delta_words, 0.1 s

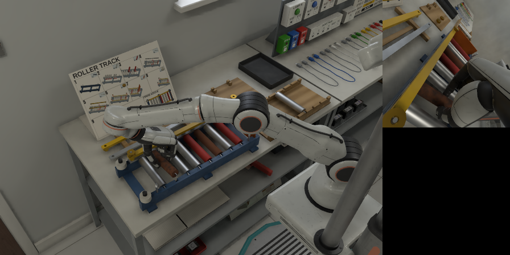R -107 1024 873, 11 98 -16, 82 0 58, 11, tips 21 45 176, 22 91 178, 10 64 89, -14 60 79, -31 59 72. Base. Camera 1106, 0 70 72, 100 0 0

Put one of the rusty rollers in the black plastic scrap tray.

R right 4 up 1 near 5 tipaway 0 close 11t503528491i505471490m500500500r500501500l501500500 B500500500
